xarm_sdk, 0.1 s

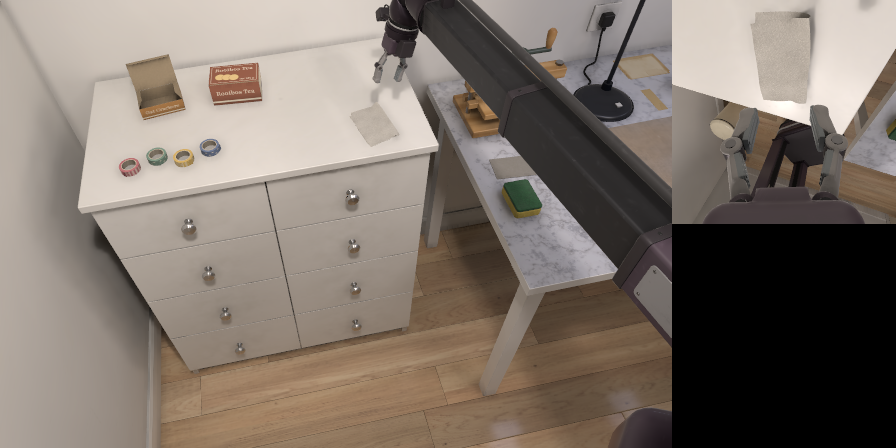R 598 845 1071, -21 14 -97, 81 -52 -26, 42. Camera -266 364 1794, 50 38 -78, 55 -83 -5
arm.set_servo_cartesian([598.2, 845.2, 1071.2, -165.2, -0.2, 57.2])
arm.set_gripper_position(508)

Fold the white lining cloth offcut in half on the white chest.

arm.set_servo_cartesian([596.7, 844.2, 1071.0, -165.1, -0.2, 57.2])
